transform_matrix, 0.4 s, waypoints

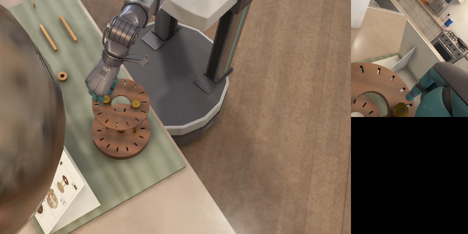R 633 236 1183, 0 0 -100, 99 14 0, 14, tips 14 25 122, 15 70 123, 6 36 87, -9 31 78, -18 32 70. Base. Camera 1178 838 2761, -37 -23 -90, -67 74 8
matrix: -0.143 0.990 0.000 0.633 0.990 0.143 -0.001 0.236 -0.001 0.000 -1.000 1.183; gripper: 0.014; thumb: 0.014 0.025 0.122; index: 0.015 0.070 0.123; middle: 0.006 0.036 0.087; ring: -0.009 0.031 0.078; little: -0.018 0.032 0.070
base: 0.000 0.000 0.000

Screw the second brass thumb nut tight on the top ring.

matrix: -0.146 0.989 -0.001 0.633 0.989 0.146 -0.004 0.234 -0.004 -0.001 -1.000 1.171; thumb: 0.015 0.025 0.122; little: -0.018 0.033 0.071
